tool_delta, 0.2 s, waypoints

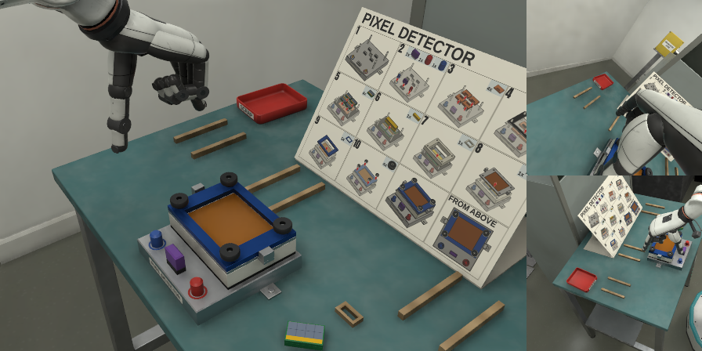R -159 425 732, 0 100 0, 66 0 75, 95, tips 22 -14 176, 21 142 178, 9 62 106, -14 57 94, -30 55 85. Base. Camera 611, -1 59 81, 100 2 0

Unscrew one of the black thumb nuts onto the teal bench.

R479488512500500506483t500514501i500489500m500500500r500500500l500500500 B500500500
